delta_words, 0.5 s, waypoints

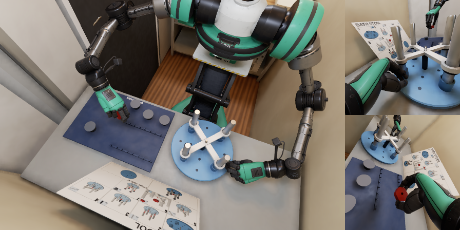R -202 642 328, -5 99 -12, 70 -6 -71, 36, tips 15 22 124, 23 73 125, 6 73 125, -10 41 57, -22 41 52. L 258 740 146, -44 83 36, 87 28 41, 0, tips 15 -39 124, 24 -53 125, 6 -50 125, -10 -41 66, -21 -39 60. Base. Camera 804, 2 89 45, 100 -2 0

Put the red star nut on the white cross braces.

R right 117 up 28 near 39 ccw 20 tipleft 2 close 15t502518496i499490498m500492497r500500500l500501499 L left 2 down 10 away 1t502481493i498510496m499509495r500500497l500500497 B500500500
